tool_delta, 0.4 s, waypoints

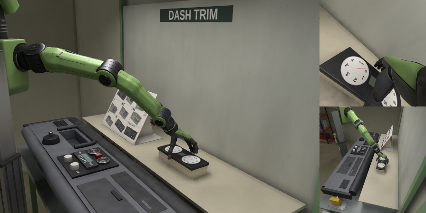R 108 578 1255, 7 99 -12, 83 0 56, 96, tips 15 -20 119, 21 114 119, 4 115 121, -12 115 117. Base. Camera 1505, 0 27 96, 100 -1 0

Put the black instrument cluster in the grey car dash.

R500499499500502500500t500499499i500500500m500500500 B500500500
